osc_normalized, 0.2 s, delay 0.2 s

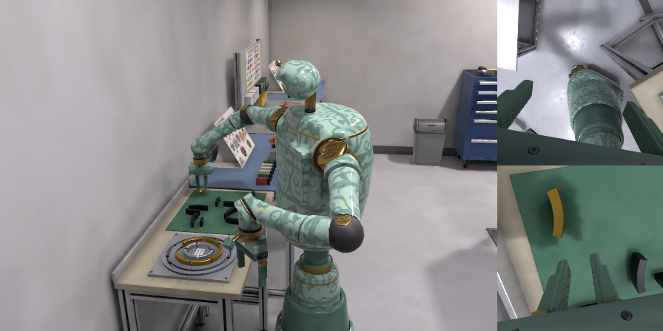R 327 -642 919, 0 1 -100, -94 34 0, 25. L 337 297 1024, 0 0 -100, 27 -96 0, 110. Base. Camera 634 1437 1804, -24 -91 -35, -96 26 -3

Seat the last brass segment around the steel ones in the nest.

[-0.006, -0.098, -0.005, 0.004, 0.006, -0.083, 0.54, 0.000, 0.000, 0.000, 0.000, 0.000, 0.000, -1.00, 0.000, 0.000, 0.000]
